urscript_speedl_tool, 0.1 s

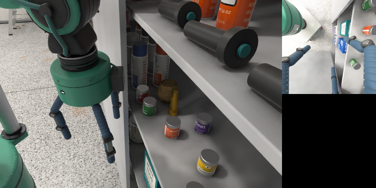R -91 352 315, 5 100 6, 50 -7 86, 128. Camera 491, 1 58 81, 100 -2 0

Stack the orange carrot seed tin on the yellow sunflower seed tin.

speedl(in_tool([0.004, 0.081, 0.038, -0.33, -0.07, 0.11]), a=5)
rq_move(0)
